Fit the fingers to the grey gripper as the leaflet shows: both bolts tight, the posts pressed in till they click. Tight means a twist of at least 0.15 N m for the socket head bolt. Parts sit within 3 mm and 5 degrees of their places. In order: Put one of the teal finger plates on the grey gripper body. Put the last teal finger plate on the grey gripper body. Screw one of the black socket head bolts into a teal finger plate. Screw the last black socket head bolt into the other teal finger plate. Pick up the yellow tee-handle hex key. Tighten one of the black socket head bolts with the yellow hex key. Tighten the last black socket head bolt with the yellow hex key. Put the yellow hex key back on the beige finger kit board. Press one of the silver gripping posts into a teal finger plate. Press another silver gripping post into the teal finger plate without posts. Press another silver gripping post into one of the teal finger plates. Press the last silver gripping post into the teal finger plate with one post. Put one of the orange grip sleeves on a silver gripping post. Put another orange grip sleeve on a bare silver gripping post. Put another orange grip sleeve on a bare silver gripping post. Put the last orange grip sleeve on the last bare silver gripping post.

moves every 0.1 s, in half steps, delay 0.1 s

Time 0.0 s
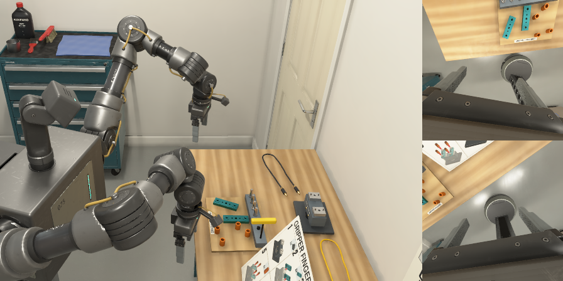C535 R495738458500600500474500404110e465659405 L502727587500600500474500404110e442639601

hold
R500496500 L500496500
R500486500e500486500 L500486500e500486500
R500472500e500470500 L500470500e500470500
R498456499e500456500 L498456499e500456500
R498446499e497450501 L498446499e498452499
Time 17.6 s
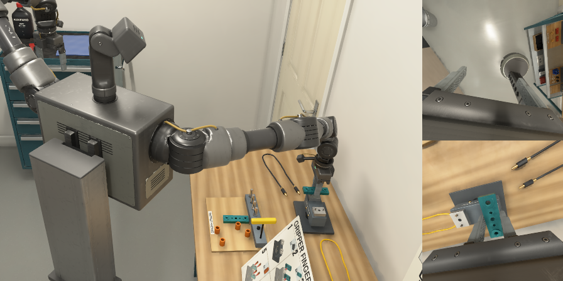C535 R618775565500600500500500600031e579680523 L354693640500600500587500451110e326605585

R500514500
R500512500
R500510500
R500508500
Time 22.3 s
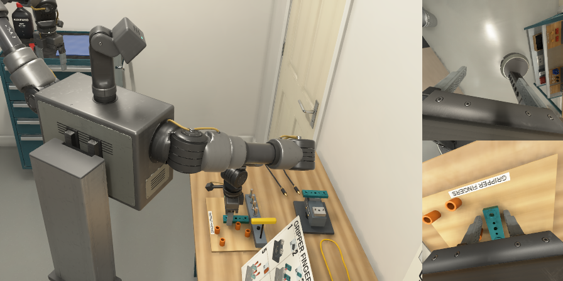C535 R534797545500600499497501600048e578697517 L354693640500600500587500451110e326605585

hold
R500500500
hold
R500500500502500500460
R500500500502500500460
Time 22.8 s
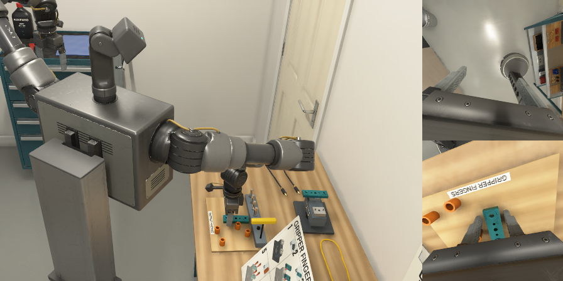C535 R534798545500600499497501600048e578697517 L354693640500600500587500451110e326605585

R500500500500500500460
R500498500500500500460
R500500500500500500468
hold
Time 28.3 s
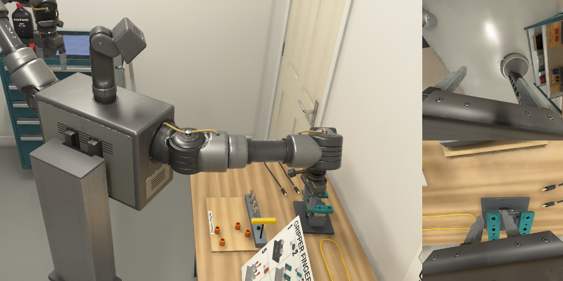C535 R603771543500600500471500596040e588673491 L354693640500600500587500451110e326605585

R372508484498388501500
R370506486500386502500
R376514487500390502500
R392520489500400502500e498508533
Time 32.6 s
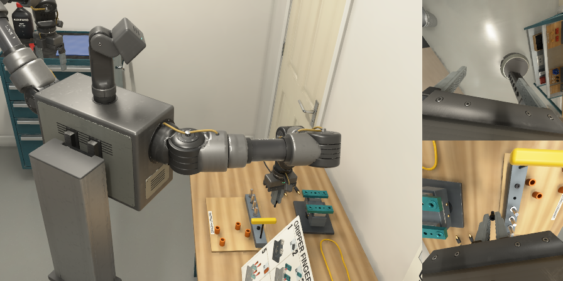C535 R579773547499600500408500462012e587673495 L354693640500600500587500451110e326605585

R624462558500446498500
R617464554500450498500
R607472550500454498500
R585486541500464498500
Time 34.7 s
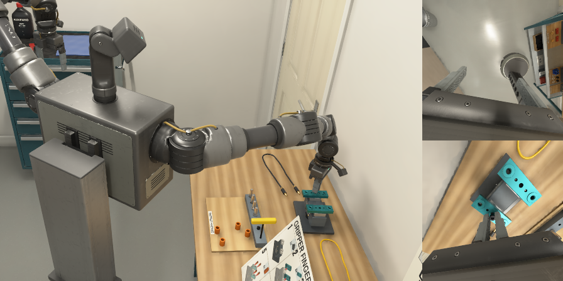C535 R618774565500600500443500418012e579677523 L354693640500600500587500451110e326605585

hold
hold
R500502502502530500500
R500502502502564500500
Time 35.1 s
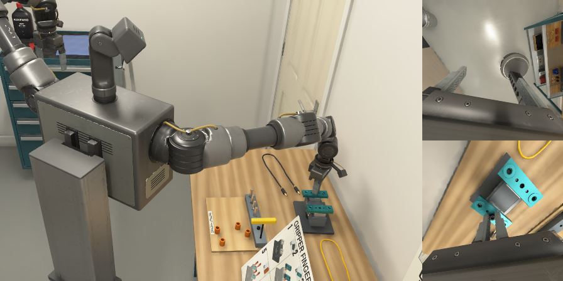C535 R618775564500600500442500419012e579677523 L354693640500600500587500451110e326605585

R500502502500596500500
R500502500500612500500
R500502500500622500500
R500502500500624500500
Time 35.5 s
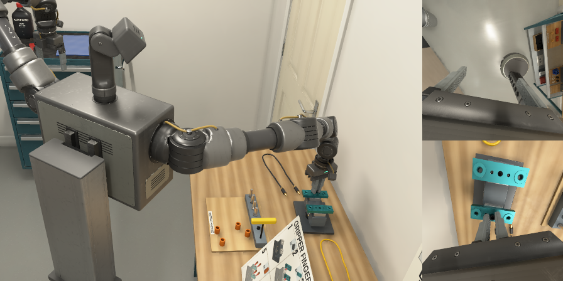C535 R618775564500600500404500472012e579680523 L354693640500600500587500451110e326605585

R500502500500624500500
R500502500500626500500
R500502500500626500500
R498502500500624498500
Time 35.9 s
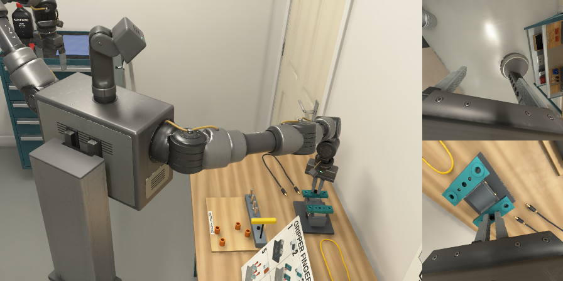C535 R618775564500600500415500553012e578684523 L354693640500600500587500451110e326605585

R498502500500626498500e503506495
R498502500500624500500e502500500
R498504500500624502500
R498504500500624500500e500502498
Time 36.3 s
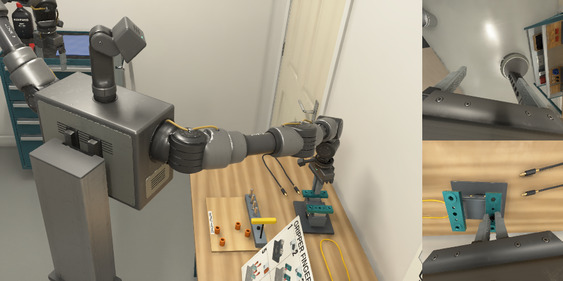C535 R618775564500600500484500599012e578686523 L354693640500600500587500451110e326604585

R498504500500626500500
R498504500500624500500e500498498
R498504500502626500500
R498504500502624500500e503500497
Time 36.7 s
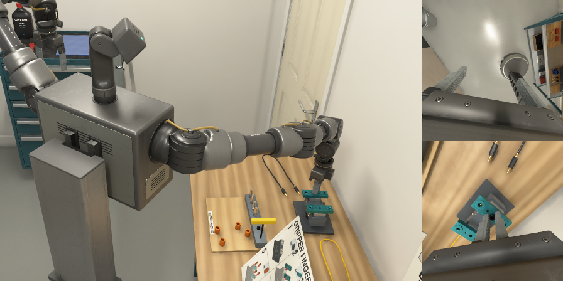C535 R618775564501600500564500577012e578686523 L354693640500600500587500451110e326605585

R498504500502626500500e502500500
R498504500500626502500e498500508
R498504501500624502500
R498504501500624502500e498502501
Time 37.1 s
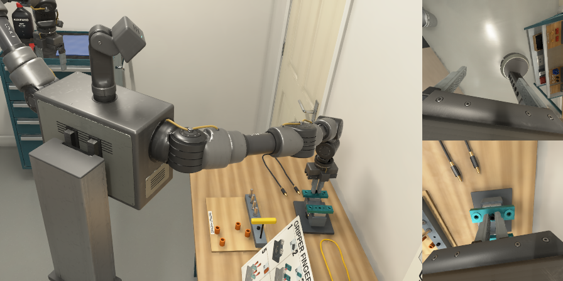C535 R618775564500600500600500502012e578686523 L354693640500600500587500451110e326604585

R498504501500624500500
R498504501500624500500e499498498
R498504501502626500500
R498504501502622500500e503500497
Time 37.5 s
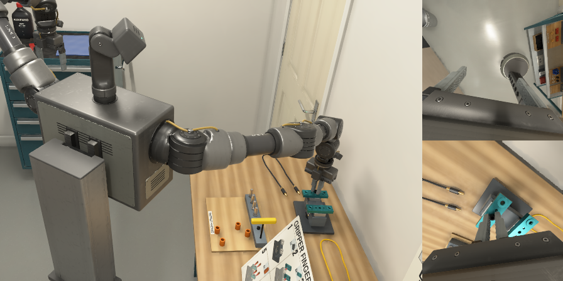C535 R618775564501600500568499426012e578687523 L354692640500600500587500451110e326605585

R498504501502610500500
R498504501500586502500
R498504501500552502500
hold
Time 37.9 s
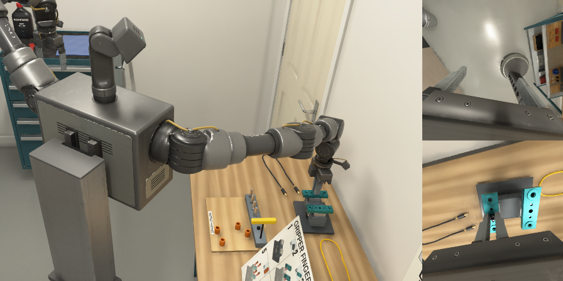C535 R618775564500600500505500400012e578687523 L354693640500600500587500451110e326605585

hold
hold
R498504501500498500514
R498504501500498500507
hold
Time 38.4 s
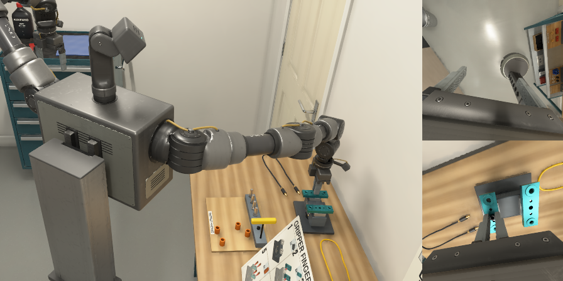C535 R618775564500600500501500400016e578688524 L354693640500600500587500451110e326605585

R500500500
hold
hold
R500498500502484500500
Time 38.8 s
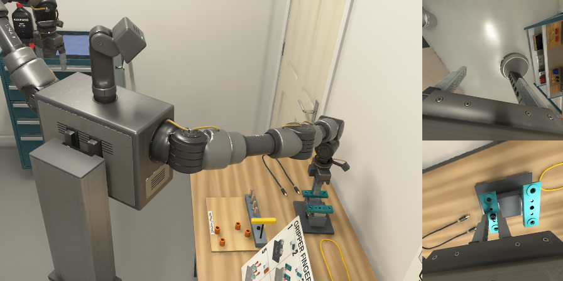C535 R617775565500600500501500400019e578688523 L354693640500600500587500451110e326605585

R500496500502456500500
R502496500500424500500
R500498500500398500500
R500500500500384500500e504480499
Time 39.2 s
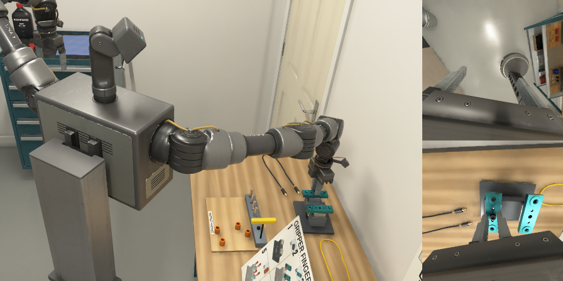C535 R618775565500600500536500407019e578687523 L354693640500600500587500451110e326605585

R500500498500382500500
R500498498500380500500
R500498500500380500500
R500500500500378500500
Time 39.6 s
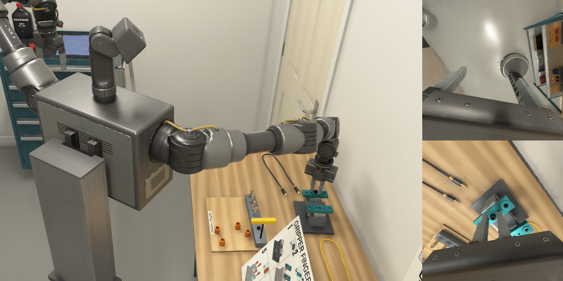C535 R618775565500600500593500462019e579683522 L354693640500600500587500451110e326605585

R500500500500380500500
R500500500500380500500
R500500500500380500500
R500500500500380500500e498496501
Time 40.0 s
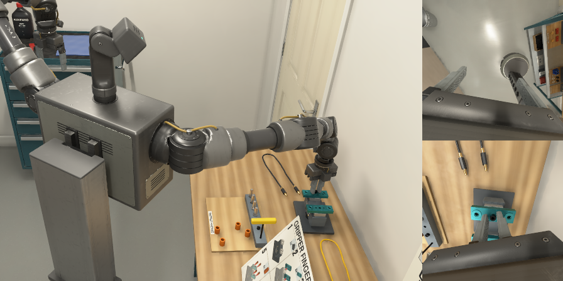C535 R618775565500600500590500543019e579680523 L354693640500600500587500451110e326605585

R500500500500380500500
R500500500500380500500e499504498
R500500500500380500500
R500500500500380500500e499504496
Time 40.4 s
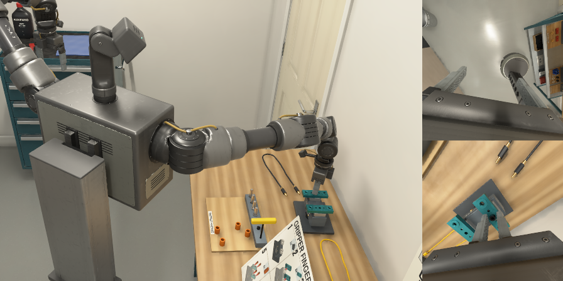C535 R618775565500600500530500595019e579679523 L354693640500600500587500451110e326605585

R500498500500380500500e499502498
R500500498500378500500
R500500500502378500500e501500496
R500500500500378500500
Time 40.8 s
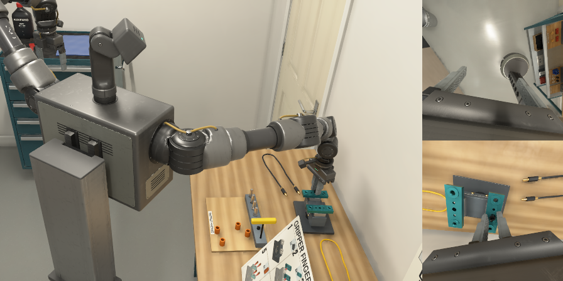C535 R618775564500600500450500587019e579679523 L354692640500600500587500451110e326605585

R500500498500382500500e500502498
R500500500500380500500e499502498
R500500500500380500500e500504498
R500500500500380500500
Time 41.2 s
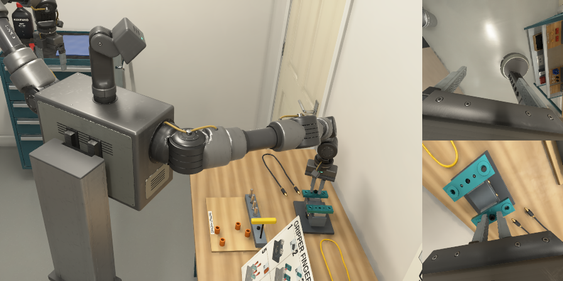C535 R618775565500600500403500523019e579679523 L354693640500600500587500451110e326605585

R500500500500380500500e500502500
R500498500500388500500
R500500500500404500500
R498500500500432502500
